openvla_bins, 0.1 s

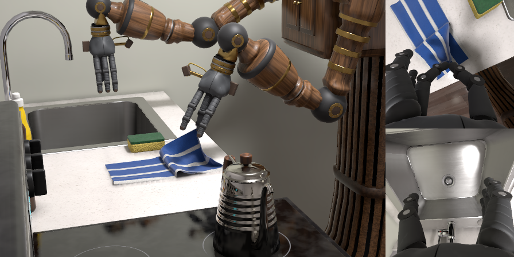R -274 -144 1993, 3 96 29, 26 28 -92, 126, tips 0 -75 145, 23 74 147, 0 74 147, -23 74 147. L 23 -10 1645, -33 92 23, 31 -13 94, 0, tips 0 7 146, 23 -77 145, 0 -8 148, -23 -78 145. Camera 570, -3 -96 -29

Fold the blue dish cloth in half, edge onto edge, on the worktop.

128 128 128 128 128 128 255 128 128 128 128 128 128 128 128 128 128 128 128 132 131 136 137 117 122 0 128 128 128 128 128 128 128 128 128 128 128 128
